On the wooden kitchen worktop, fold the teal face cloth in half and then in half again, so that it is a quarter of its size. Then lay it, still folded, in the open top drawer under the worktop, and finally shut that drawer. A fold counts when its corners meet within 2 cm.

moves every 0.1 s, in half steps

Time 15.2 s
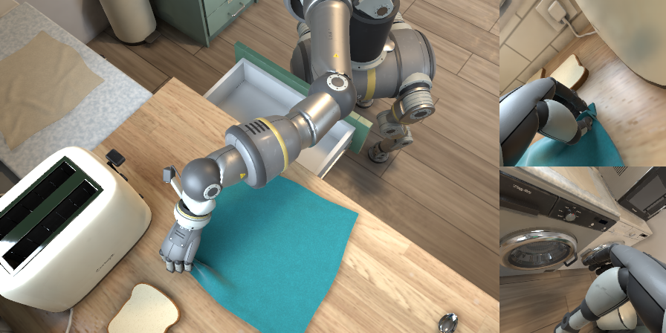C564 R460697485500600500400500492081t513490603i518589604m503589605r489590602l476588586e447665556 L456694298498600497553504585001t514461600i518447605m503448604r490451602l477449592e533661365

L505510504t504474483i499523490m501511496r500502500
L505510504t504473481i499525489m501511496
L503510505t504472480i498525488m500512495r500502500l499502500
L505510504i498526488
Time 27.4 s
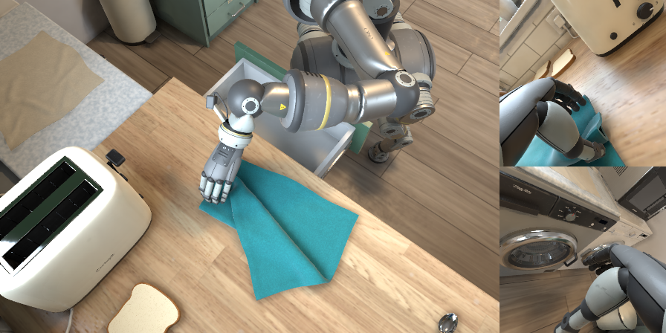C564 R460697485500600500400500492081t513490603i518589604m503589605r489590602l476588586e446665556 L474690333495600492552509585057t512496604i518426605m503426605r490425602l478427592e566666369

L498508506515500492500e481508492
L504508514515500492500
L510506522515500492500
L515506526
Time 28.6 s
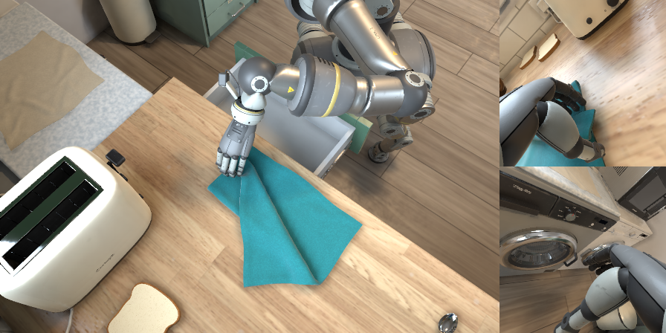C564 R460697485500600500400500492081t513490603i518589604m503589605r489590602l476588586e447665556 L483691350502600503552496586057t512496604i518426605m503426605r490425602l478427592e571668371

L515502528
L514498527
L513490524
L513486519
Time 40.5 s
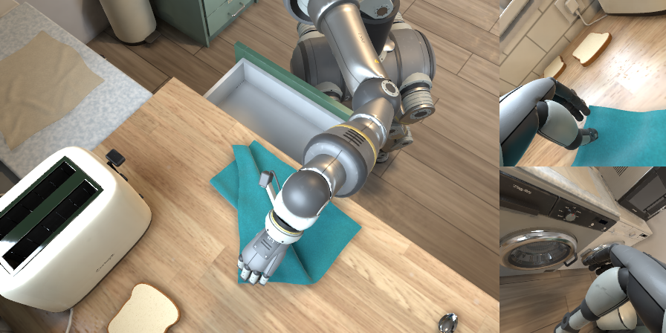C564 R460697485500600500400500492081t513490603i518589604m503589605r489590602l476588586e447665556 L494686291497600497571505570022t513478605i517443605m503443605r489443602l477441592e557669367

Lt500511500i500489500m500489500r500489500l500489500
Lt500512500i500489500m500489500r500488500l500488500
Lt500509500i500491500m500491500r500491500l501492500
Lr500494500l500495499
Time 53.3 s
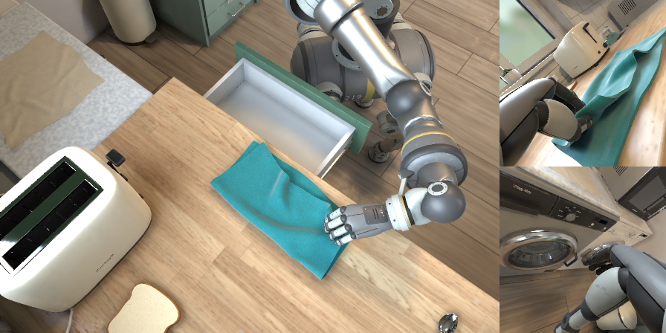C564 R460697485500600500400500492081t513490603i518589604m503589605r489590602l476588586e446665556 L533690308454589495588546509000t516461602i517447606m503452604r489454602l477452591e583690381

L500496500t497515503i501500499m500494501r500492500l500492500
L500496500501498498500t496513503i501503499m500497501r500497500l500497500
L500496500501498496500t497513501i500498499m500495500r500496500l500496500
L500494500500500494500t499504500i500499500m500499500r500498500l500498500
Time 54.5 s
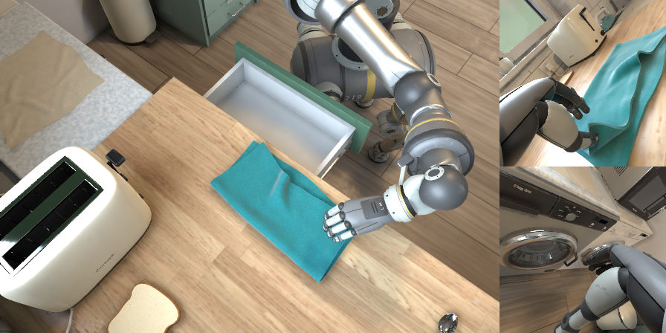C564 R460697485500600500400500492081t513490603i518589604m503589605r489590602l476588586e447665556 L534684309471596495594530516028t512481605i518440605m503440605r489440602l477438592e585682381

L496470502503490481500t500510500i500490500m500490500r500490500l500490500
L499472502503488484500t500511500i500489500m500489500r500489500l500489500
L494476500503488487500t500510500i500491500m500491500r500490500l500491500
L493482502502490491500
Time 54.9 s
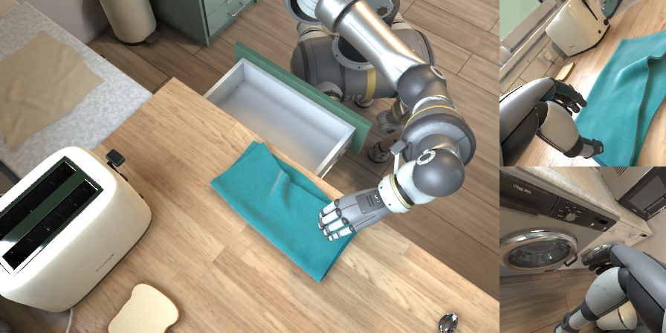C564 R460697485500600500400500492081t513490603i518589604m503589605r489590602l476588586e447665556 L533679309482598495595518524053t512493605i518428605m503428605r489427603l477424591e585676380

L496490502500496494500
L500496500500498497500
hold
hold
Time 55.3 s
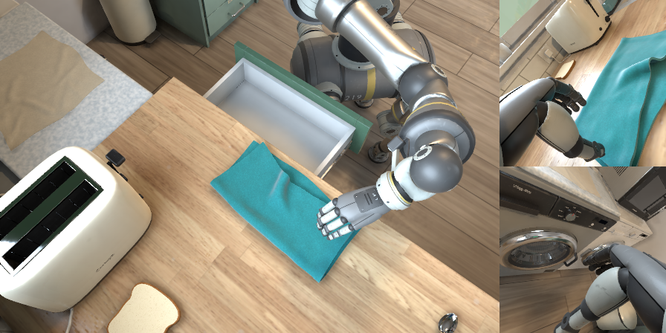C564 R460697485500600500400500492081t513490603i518589604m503589605r489590602l476588586e447665556 L533678309484599495595517526056t512495605i518426605m503426605r489425602l477425592e585674380

L497502503500498500500t500499500i500501500m500501500r500501500l499500500
L492506506501494498500t501494500i499504500m500502500r500504500l499502500
L489510509503490497500t500499500i500502500m500501500r500501500l499500500
L488510511503488497500t500497500i500504500m500504500r500503500l500502499
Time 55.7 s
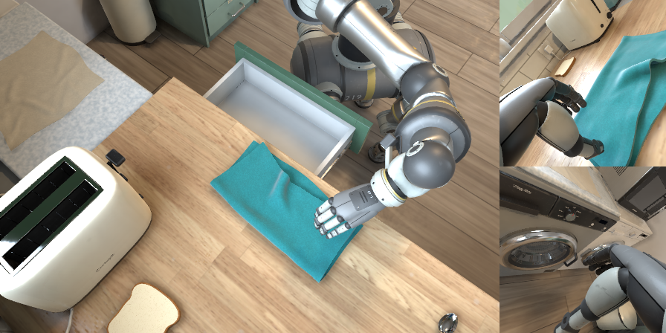C564 R460697485500600500400500492081t513490603i518589604m503589605r489590602l476588586e447665556 L532680311486599495594515531051t512492605i518429605m503428605r489427602l477428593e587675381

L488510511503488497500t500497500i500502500m500501500r500504500l500502499
L485510511501486496500t501484498i500508499m500504499r500507500l500504499
L484510513501486496500t500499500i500502500m500502500r500501500l499497499
L486512514502484494500t500499500i500504500m500505500r500503500l499499498
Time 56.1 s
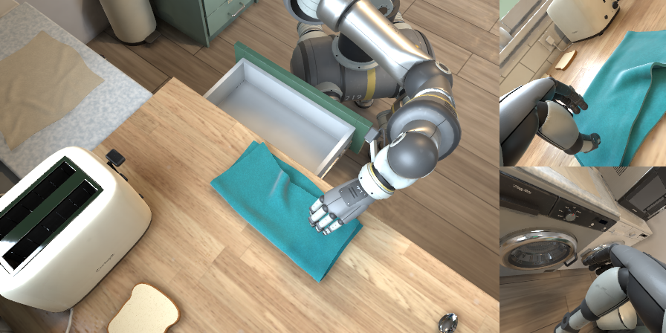C564 R460697485500600500400500492081t513490603i518589604m503589605r489590602l476588586e447665556 L529682313489599495591512541039t513485604i518434605m503431605r489432603l477430593e589676383

L484512516504484495500t500500501i500504501m500504501r500505500l499500499
L482512516504484495500t500496500i500505500m500505500l500504499
L480512517504482495500t500496500i500505500m500505500r500506500l500504500
L480514517502482494500t500495500i500506500m500505500r500506500l500505500
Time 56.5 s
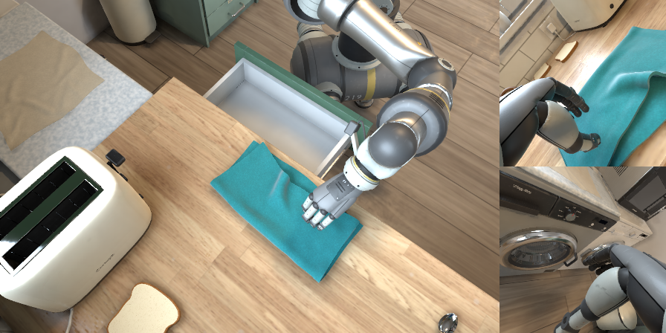C564 R460697485500600500400500492081t513490603i518589604m503589605r489590602l476588586e447665556 L525684317494600497585507553032t513483605i518440605m503437605r489438603l477434592e591675384

L480516517502482494500t500496500m500505500r500506500l500505500
L479518519504480495500t500496500i500505500m500505500r500506500l500505500e509488508
L478516520504480495500t500496500m500505500l500505500
L476514522504480495500t500495500i500504500m500505500r500504500l500505500
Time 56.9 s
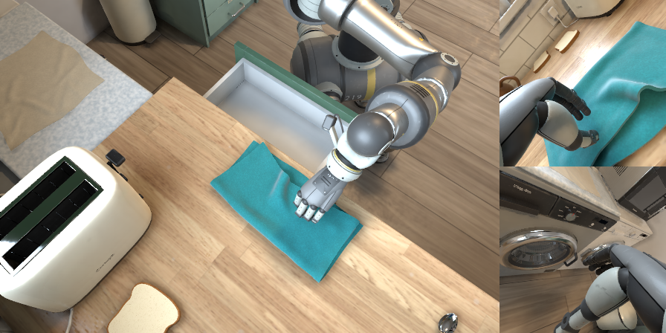C564 R460697485500600500400500492081t513490603i518589604m503589605r489590602l476588586e447665556 L521688321498600499577502564021t513478605i518445605m503444605r489445603l477441592e593673386

L475512523503482497500t500495500m500505500l500505500
L475508523503484497500t500492498i500505499m500502499l500504500
L475504523503490497500t501482494i499510497m500505498
L474502525t500498500i500501500m500501500
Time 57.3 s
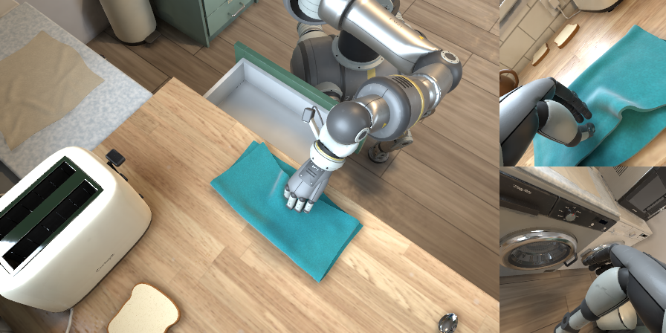C564 R460697485500600500400500492081t513490603i518589604m503589605r489590602l476588586e447665556 L515689326500600500570500571002t513465602i517453604m503449604r489447603l477445592e593671385

L474500525t499505502i500497501
L474500525t499509503
L475500526
L477500528
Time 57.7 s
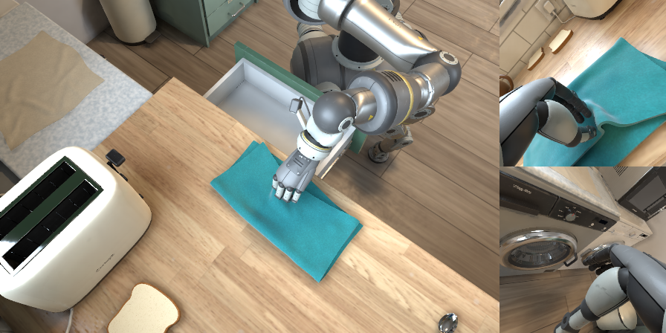C564 R460697485500600500400500492081t513490603i518589604m503589605r489590602l476588586e447665556 L510690332500600500570500571012t512473605i517448605m503448605r489447603l477445592e592671384

L480500527
L480502527
L479500525
L481500523
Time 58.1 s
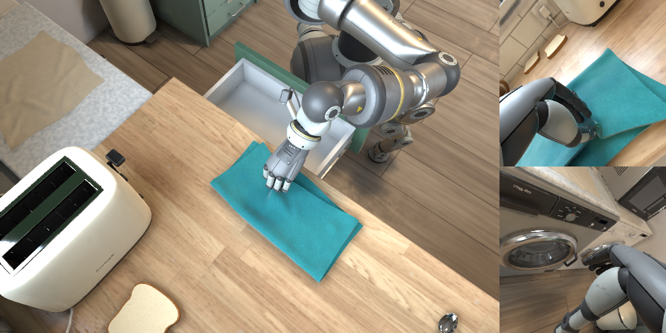C564 R460697485500600500400500492081t513490603i518589604m503589605r489590602l476588586e447665556 L506690337500600500570500571012t512473605i517448605m503448605r489447603l477445592e591670384

L481500523
L481500523
L482500521
L483500520e497492497
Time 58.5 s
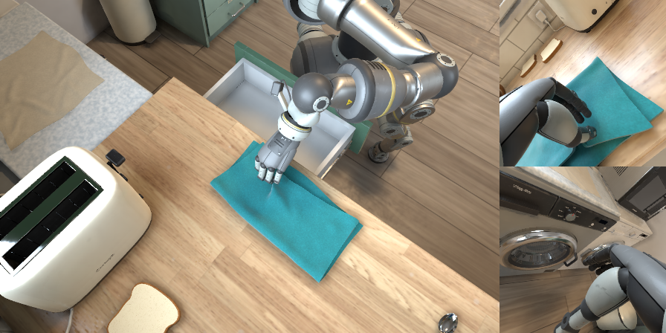C564 R460697485500600500400500492081t513490603i518589604m503589605r489590602l476588586e447665556 L502690342500600500570500571012t512473605i517448605m503448605r489447603l477445592e590670383

L485500518
L486500517
L486500517
L487498515
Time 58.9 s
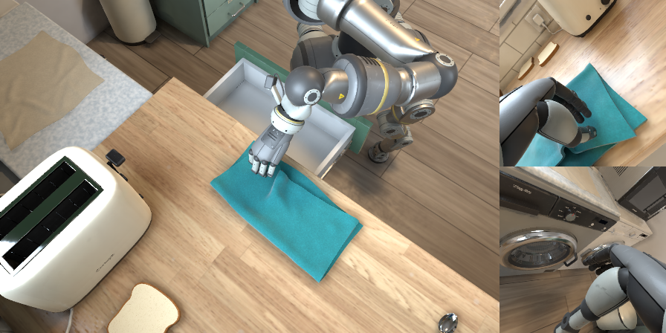C564 R460697485500600500400500492081t513490603i518589604m503589605r489590602l476588586e446665556 L499690346500600500570500571012t512473605i517448605m503448605r489447603l477445592e588669382

L488498514
L490500512
hold
hold
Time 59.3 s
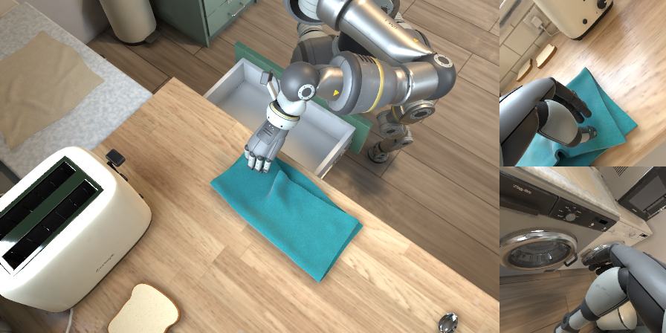C564 R460697485500600500400500492081t513490603i518589604m503589605r489590602l476588586e446665556 L497689348500600500570500571012t512473605i517448605m503448605r489447603l477445592e587669381

L500500500
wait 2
L498504499
L498506499
L499508502
L499508502
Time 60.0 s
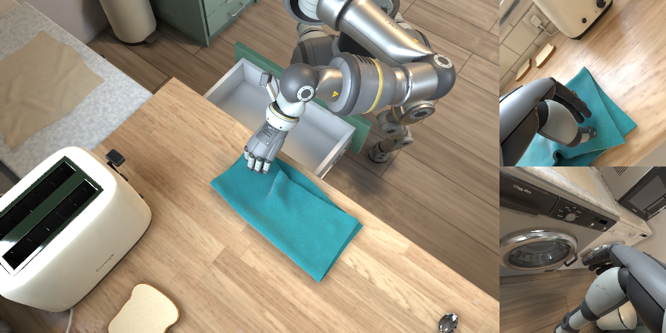C564 R460697485500600500400500492081t513490603i518589604m503589605r489590602l476588586e446665556 L497691348500600500570500571012t512473605i517448605m503448605r489447603l477445592e587669381

L499506502
L496504502499498502500
L493502505
L491502505500500500500
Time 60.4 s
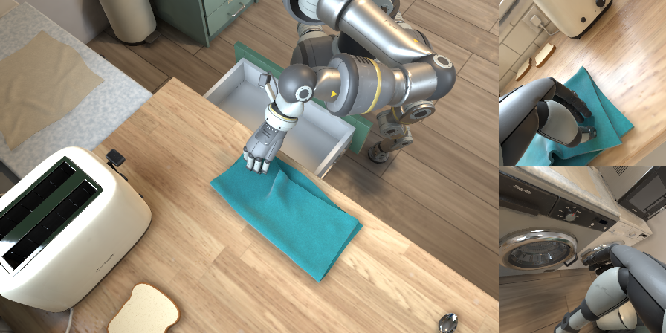C564 R460697485500600500400500492081t513490603i518589604m503589605r489590602l476588586e446665556 L496691348500600500569500572012t512473605i517448605m503448605r489447603l477445592e587669381

L491502505
L492500504
L492500504
L492500504
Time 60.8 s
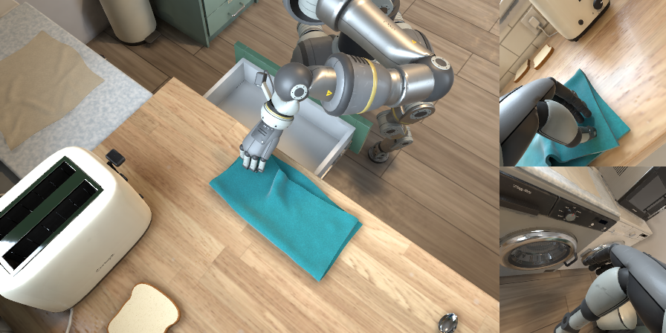C564 R460697485500600500400500492081t513490603i518589604m503589605r489590602l476588586e446665556 L494692349500600500570500572012t512473605i517448605m503448605r489447603l477445592e586669380

L495500503
L495500503
hold
hold
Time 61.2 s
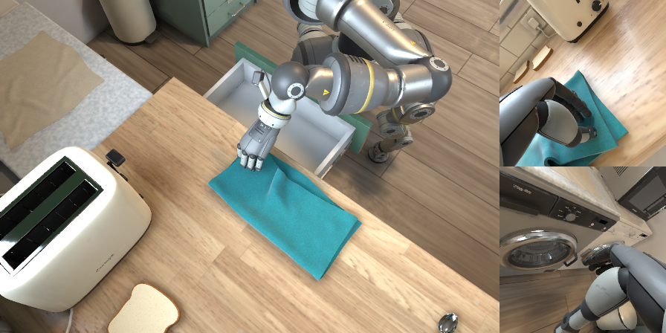C564 R460697485500600500400500492081t513490603i518589604m503589605r489590602l476588586e446665556 L493692350500600500570500572012t512473605i517448605m503448605r489447603l477445592e585669379

hold
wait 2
L496500505
L491500508
L487500510
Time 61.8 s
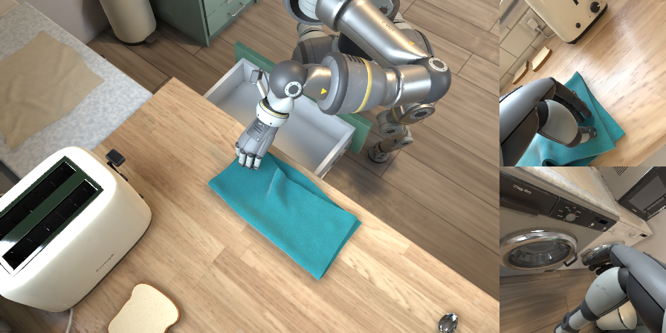C564 R460697485500600500400500492081t513490603i518589604m503589605r489590602l476588586e446665556 L492692351500600500570500572012t512473605i517448605m503448605r489447603l477445592e584668379

L485500511
L485500511
L488500508
L493500505
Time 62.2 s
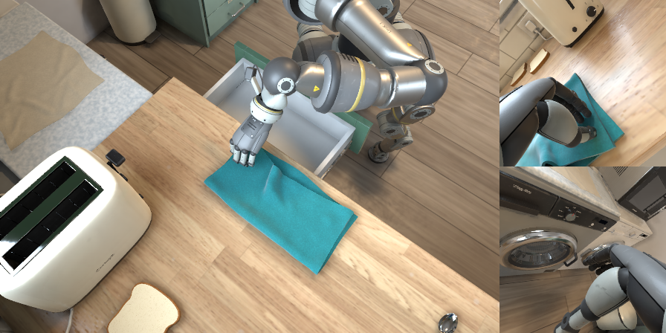C564 R460697485500600500400500492081t513490603i518589604m503589605r489590602l476588586e446665556 L489692353500600500570500572012t512473605i517448605m503448605r489447603l477445592e582668377

hold
hold
hold
L500490500497500503500t500501500i500499500m500499500
L503482500495498503500r500499500l500499500
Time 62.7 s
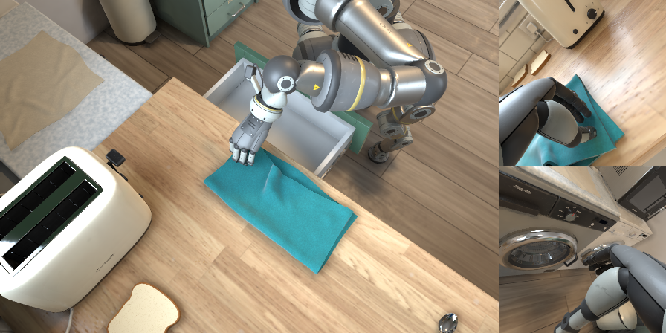C564 R460697485500600500400500492081t513490603i518589604m503589605r489590602l476588586e446665556 L489690353499600499570502572013t512474605i517448605m503448605r489447603l477445592e582668377

L506478500492498506500t500502500i500498500m500498500
L507480501492498509500m500499500
L512482502490498512500t500503500i500497500m500498500r500498500l500498500e524500515
L514486502487496513500t500501500i500499500e530502520
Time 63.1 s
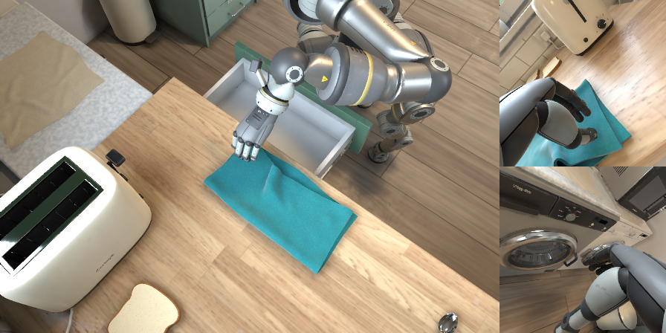C564 R460696485500600500400500492081t513490603i518589604m503589605r489590602l476588586e447665556 L491686353492599492568512573018t512476605i517445605m503446605r489445603l477444592e585669379

L518490500484496513500t500503500i500497500m500497500r500496500l500497500
L520494498483496514500t501501500i500499500m500499500r500499500l500499500
L524494496483498514500t501504500i500496500m500496500r500497500l500496500
L529494496484498516500t500501500i500499500m500499500r500499500l500499500
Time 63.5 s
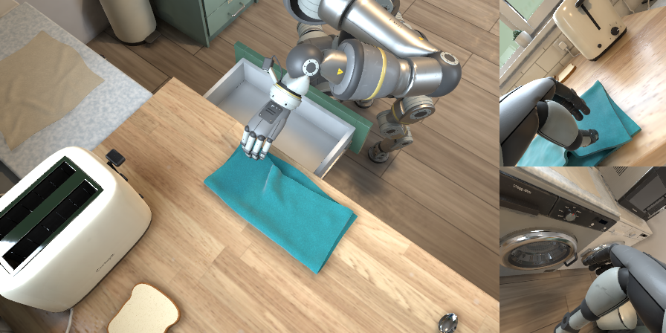C564 R460697485500600500400500492081t513490603i518589604m503589605r489590602l476588586e447665556 L495684352482596479564528572023t513479605i518443605m503443605r489442603l477441592e593672385

L528496495486498514500t500504500i500497500m500496500r500496500l500496500
L527500496487496513500t500501500i500499500m500499500r500499500l500499500
L525500498489498509500t500503500i500497500m500497500r500497500l500497500
L521500497491498508500
